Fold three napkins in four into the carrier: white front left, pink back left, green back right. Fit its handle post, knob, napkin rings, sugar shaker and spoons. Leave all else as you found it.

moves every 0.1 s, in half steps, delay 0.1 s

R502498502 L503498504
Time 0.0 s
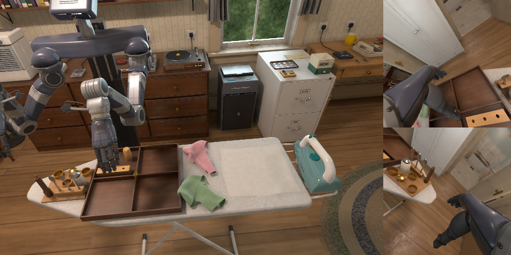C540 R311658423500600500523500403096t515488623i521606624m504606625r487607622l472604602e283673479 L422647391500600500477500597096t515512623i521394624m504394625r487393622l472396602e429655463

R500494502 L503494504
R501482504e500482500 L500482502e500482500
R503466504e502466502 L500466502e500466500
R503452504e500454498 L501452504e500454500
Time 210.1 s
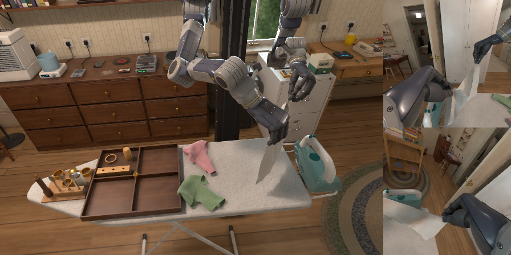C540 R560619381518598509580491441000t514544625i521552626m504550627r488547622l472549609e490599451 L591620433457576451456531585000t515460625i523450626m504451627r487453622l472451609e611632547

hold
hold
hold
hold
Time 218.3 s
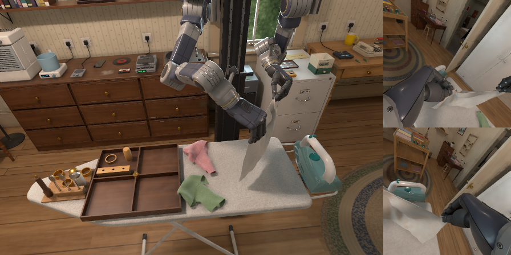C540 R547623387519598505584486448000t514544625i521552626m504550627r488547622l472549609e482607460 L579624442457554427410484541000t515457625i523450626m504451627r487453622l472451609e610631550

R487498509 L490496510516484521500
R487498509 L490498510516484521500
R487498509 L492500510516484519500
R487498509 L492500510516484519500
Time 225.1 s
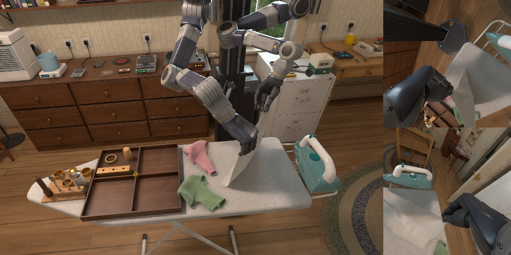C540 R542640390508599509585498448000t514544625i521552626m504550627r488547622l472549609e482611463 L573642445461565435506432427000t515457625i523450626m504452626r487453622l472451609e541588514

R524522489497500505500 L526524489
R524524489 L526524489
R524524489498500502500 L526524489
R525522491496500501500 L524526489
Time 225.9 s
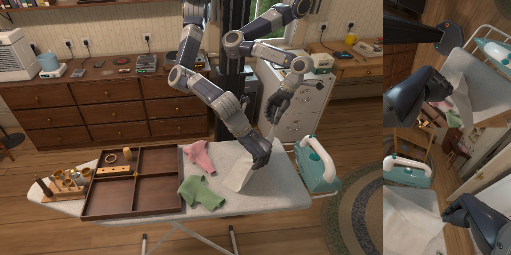C540 R552651384504600506585500448000t514544625i521552626m504550627r488547622l472549609e490610459 L584653438461565435506432427000t515457625i523450626m504452626r487453622l472451609e546595503

R522526489496502499500 L524528489
R523526491 L524526489
R523526491498500498500 L522526489
R523526491498498498500 L522526489
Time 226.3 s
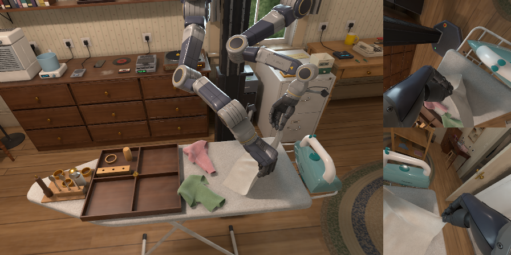C540 R557657381504600504585499447000t514544625i521552626m504550627r488547622l472549609e494609458 L589659435461565435506432427000t515457625i523450626m504452626r487453622l472451609e550598498

R522526489497498496500 L522526489
R520526490497500496500 L523526491
R521526492 L522528489
R521524492498500498500 L522526489
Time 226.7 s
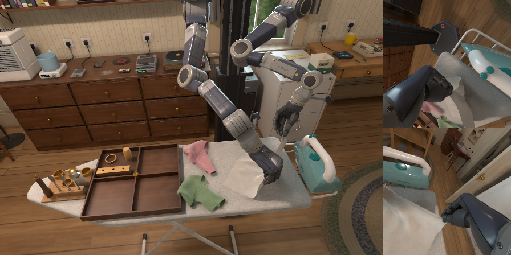C540 R562664378505600503585497448000t514544625i521552626m504550627r488547622l472549609e500609456 L594666433461565435506432427000t515457625i523450626m504452626r487453622l472451609e554601494

R515520493497500496500 L519520492e518516488
R509514496 L511514496
R506506501 L506508501
hold
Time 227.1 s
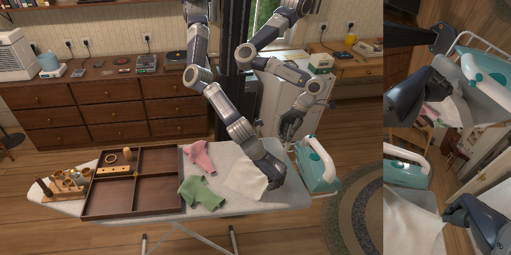C540 R565669376507600502585495448000t514544625i521552626m504550627r488547622l472549609e505607455 L597671430461565435506432427000t515457625i523450626m504452626r487453622l472451609e558604491

L500498502
hold
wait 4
R498496502
hold
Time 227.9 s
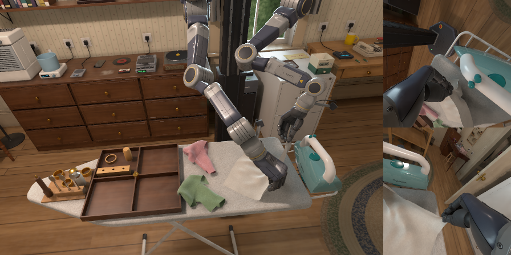C540 R566669376507600502585495448000t514544625i521552626m504550627r488547622l472549609e505607455 L598671430461565435506432427000t515457625i523450626m504452626r487453622l472451609e558605491

hold
hold
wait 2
R493500505501500494500 L493500505500502498500
R485500509504500487500 L484500509499502496500
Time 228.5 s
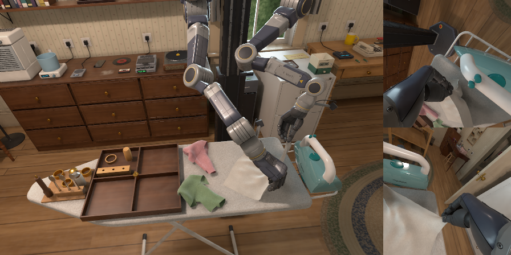C540 R566669376508600502585494448000t514544625i521552626m504550627r488547622l472549609e505607455 L598671430461565435506431427000t515457625i523450626m504452626r487453622l472451609e558605491

R476500511506500478500 L474500513497504495500
R468500512507500472500 L469500516495506493500
R465504517506500470500 L467502519495508493500
R461506518506502470500 L465504519496508493500
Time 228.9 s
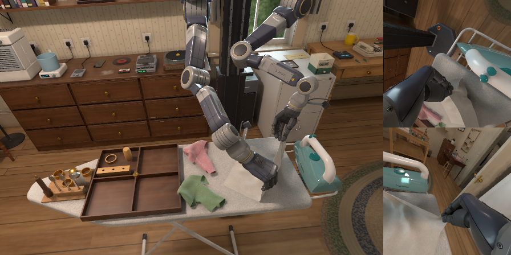C540 R560669378525597506583482447000t514544625i521552626m504550627r488547622l472549609e502610457 L592671433462566435500429429000t515457625i523450626m504452626r487453622l472451609e554604497

R457508519507504472500 L467506517496508493500
R457508521507502472500 L469506516496506493500
R465508519506502476500 L474504515497506495500
R474504513505502483500 L482504512497504496500
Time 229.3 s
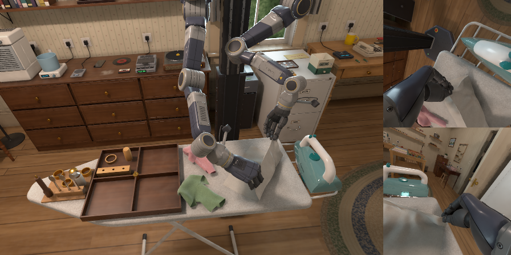C540 R552671382545589511577467445000t514544625i521552626m504550627r488547622l472549609e498613461 L584673436462566435492428431000t515457625i523450625m504452626r487453622l472451609e550603507

R487502509
hold
hold
hold
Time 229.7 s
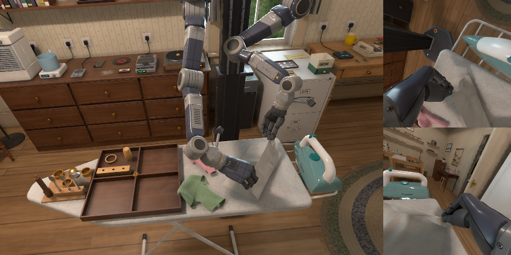C540 R549672382550586512574464443000t514544625i521552626m504550627r488547622l472549609e497613461 L582673437462566435490427432000t515457625i523451625m504452626r487453622l472451609e549603510

hold
R501496504
hold
hold
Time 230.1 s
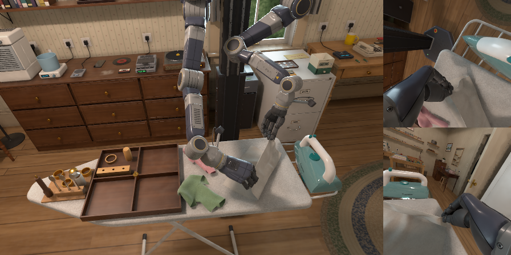C540 R549671383550586512574464443000t514544625i521552626m504550627r488547622l472549609e497614461 L582673437462566435490427432000t515457625i523451625m504452626r487453622l472451609e549603510

R493502507498500498500 L497502505500502498500
R486504511493502495500 L491506508501504496500
R479508516489504494500e481520526 L484510511502506491500
R474514522484504493500 L480512512502508489500
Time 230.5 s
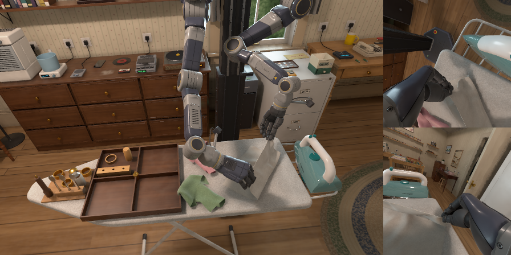C540 R547672384552585508573461444000t513544625i521552626m504550627r488547622l472549609e496615463 L581674438462567436487428432000t515457625i523451625m504452626r487453622l472451609e549603511

R470516524484502491500 L480514512502508489500
R472516522484502491500 L480516512502508489500
R475518519485502495500 L482516510502508489500
R475522519485502497500 L482516510504508489500
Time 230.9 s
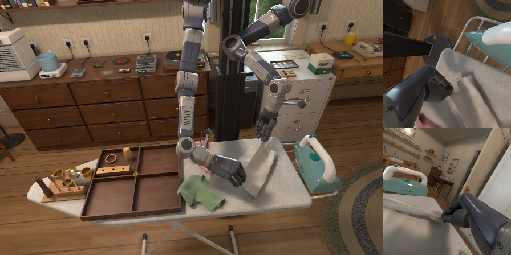C540 R541676387557582497569450448000t513544625i521552626m504549626r488547622l472549609e493620470 L576678440464571440477431432000t515456625i523451625m504452626r487453622l472451609e548603516

R475522517485500499500 L484518509504506489500
R477522519486500501500 L483520507504506491500
R477522517486500501500 L483520507504506491500
R479524518486500501500 L484520509506508491500
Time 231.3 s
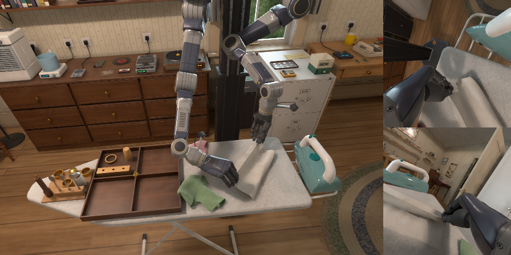C540 R535681390558581487568444453000t513544625i521552626m504549626r488547622l472549609e492623474 L572682441467576444468435431000t515456625i523451625m504452626r487453622l472451609e549603519

R479524518486500503500 L484518509506508491500
R479522518489500506500 L485516509506506491500
R485516515491500506500 L487514507504504491500
R490512512493500504500 L489510506503504495500
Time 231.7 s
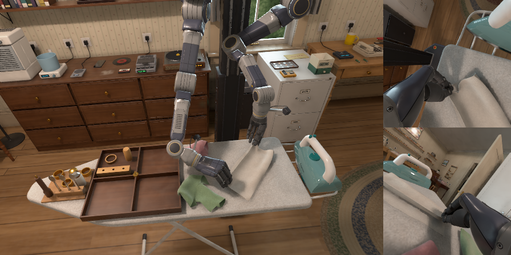C540 R530687393556581480570442459000t513544625i521552626m504549626r488547622l472549609e491624477 L568687443470581449460441430000t515456625i523451625m504452626r487453622l472451609e549604520

R495506507 L495504505502502498500
R501500504498500502500 Le504506501
hold
hold
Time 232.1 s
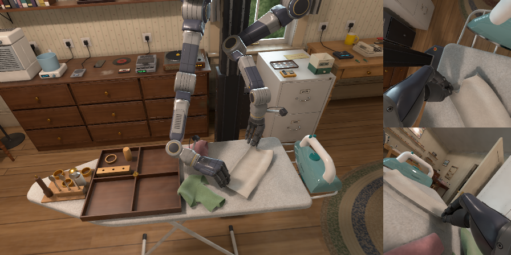C540 R529688394554581477571441460000t513544625i521552626m504550626r488547622l472549609e491625478 L567688443471582451458443430000t515456625i523451625m504452626r487453622l472451609e550605521

hold
hold
R495498505 L497500505
R491498508 L491500508
R495498507
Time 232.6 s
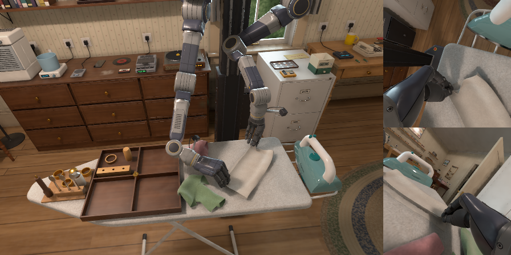C540 R528688394554581477571442460000t513544625i521552626m504550626r488547622l472549609e490625479 L567688444471582451458443430000t515456625i523451625m504452626r487453622l472451609e550605521

hold
hold
hold
hold
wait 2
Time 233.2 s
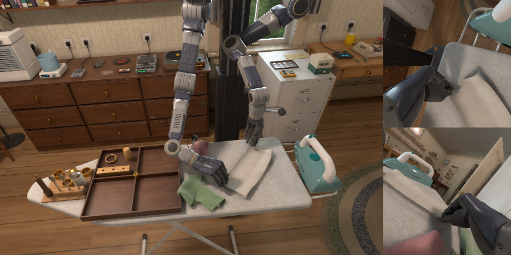C540 R527688395554581477571442460000t513544625i521552626m504550626r488547622l472549609e490626479 L566688444471582451458443430000t515456625i523451625m504452626r487453622l472451609e550605521

hold
R502498502t503518494i499489496m501494497r500502500l500502500 Lt502485494i497509496m500505497r500499500l500499500
Rt502505497i500499498m500503498r500508500l499507501 Lt501497498i498500499m500496499r500492500l499494500
Rt502489500i500511501m500512499r500515500l499514501 Lt501510499i499489500m500488500r499485500l500485500
Rt501486499i499513500m500512500r500516500l500515500 Lt501516501i500486501m501486500r500484500l500483500
Rt501483499i499513499m500514500 Lt501517500i499483500m500486499
Rt500490499i499507499m500507500r500506500l501506499 Lt500510500i499491499m500492499r501494500l501494500
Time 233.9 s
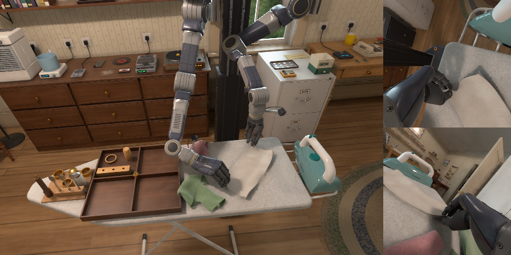C540 R528688395554581477571442460007t515537625i521560626m504559625r487560622l471561610e490625479 L566688444471582451458443430006t515463624i522443625m504442626r487440622l472438610e550605521

Rt500496500i500502500l501504500 Lt500503500i499497500m500497500
Lt500499500i500501500
Ri500499500l500501500
hold
hold
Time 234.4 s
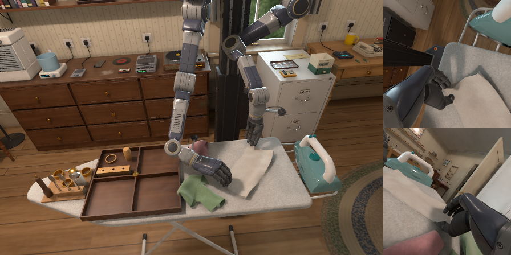C540 R528688395554581477571442460023t515528624i521565625m504566626r487566622l472568609e490625479 L566688444471582451458443430022t515472624i521434625m504435626r488434622l473432610e550605522

hold
R489490508 L503494516
R478482513 L505486527
R482470520504500501500 L509474533495508497500
R490456522509500506500 L510462531491516494500
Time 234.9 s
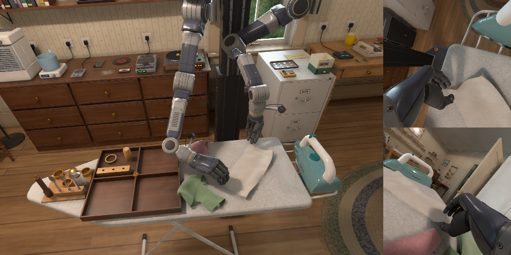C540 R524686396554581478571442460023t515528625i521565625m504566626r487566622l472568609e489626481 L566686448471582450457443430022t515472624i521434625m504435626r488434622l473432610e549604524

R500446522514500507500 L511454526488520490500e491478549
R506442519514500509500 L512450520487522488500e481460538
R507450515512500508500 L508456511488518490500e479456527
R508460509509500504500 L505466505493514493500e482462514
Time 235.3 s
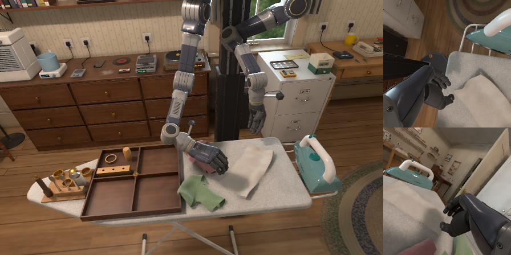C540 R524675401549586486574451455023t515528625i521565625m504566626r487566622l472568609e489630490 L568676453469579448443440443022t515472624i521434625m504435626r488434622l473432610e547599535

R507478503 L503480504497508496500e489478504
L502492502498502498500e496492501
R502498502500500500500
hold
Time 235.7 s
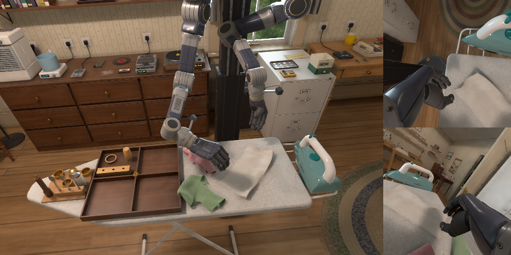C540 R524671401548587488575453453023t515528625i521565625m504566626r487566622l472568609e489631492 L568672453468579447439441448022t515472624i521434625m504435626r488434622l473432610e545594537

hold
L500500500
L499496496e503506495
L500492490e507516496
L501488484498500498500e509520496
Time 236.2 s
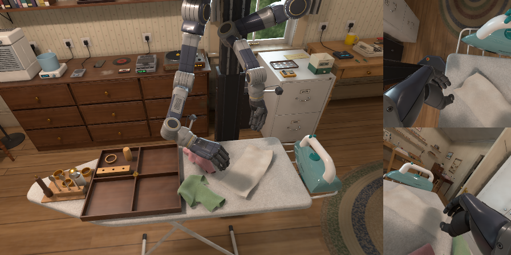C540 R524671401548587488575453453023t515528625i521565625m504566626r487566622l472568609e489631492 L568672452468579447439440448022t515472624i521434625m504435626r488434622l473432610e545594537

L500484480496502499500e511524496
L498478478496502499500e515528495
L497472474496502499500e521536492
L495468473496502499500e525540491
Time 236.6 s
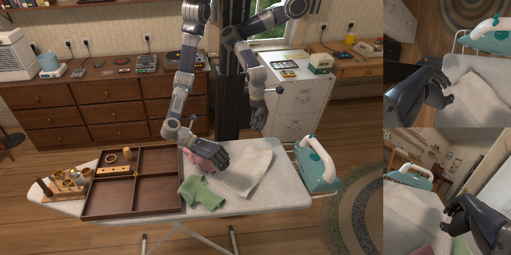C540 R524671401548587488575453453023t515528625i521565625m504566626r487566622l472568609e489631492 L568668447469578446438440450022t515472624i521434625m504435626r488434622l473432610e548600537

L493462473493504497500e531544492
L487454474490504500500e535546493
L482444479488504502500e537546493
L477436486486506503500e541546492
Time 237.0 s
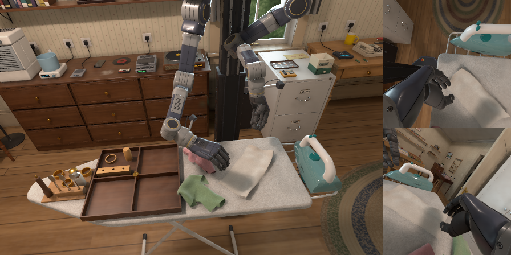C540 R524671401548587488575453453023t515528625i521565625m504566626r487566622l472568609e489631492 L566660441469576442436439454022t515472624i521434625m504435626r488434622l473432610e554609535

L470432494485508505500e545546491
L464430503485512507500e551546490
L464430511483516507500e557546489
L467438519480518504500e562546486
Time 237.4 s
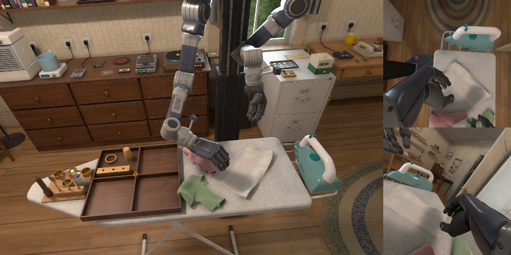C540 R524671401548587488575453453023t515528625i521565625m504566626r487566622l472568609e489631492 L558645439463568437435433465022t515472624i521434625m504435626r488434622l473432610e564619534

L478452521479520496500e574548481
L495468517477520486500e585546477
L513484512473518479500e593542475
L524496506472516473500e597536477
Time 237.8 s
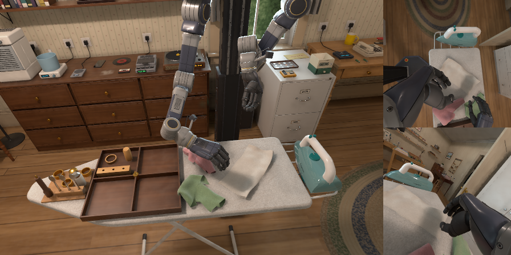C540 R524671401548587488575453453023t515528625i521565625m504566626r487566622l472568609e489631492 L553633442456560433429431485022t515472624i521434625m504435626r488434622l473432610e580629530

L529506502472516471500e598528479
L531514504474516471500e599518484
L532520508476516472500e598510489
L531524512480518473500
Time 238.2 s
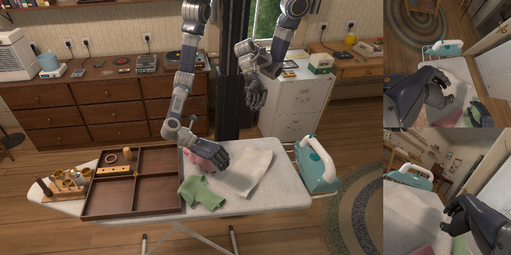C540 R525671401548587488575453453023t515528625i521565625m504566626r487566622l472568609e489631492 L559634442460555426415448508022t515472624i521434625m504435626r488434622l473432610e602636526

L530526518483518475500
L527528523487518476500e579492499
L525530526490516480500e570490502
L526530528495514483500e564486504
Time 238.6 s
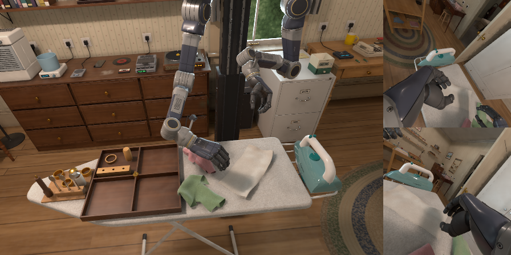C540 R525671401548587488575453453023t515528625i521565625m504566626r487566622l472568609e489631492 L565640446460553425409468526022t515472624i521434625m504435626r488434622l473432610e622635525

L524528530497514484500e558484505
L522526528497512486500e550484506
L519522525498512488500e542486504
L517520523500510490500e533488504
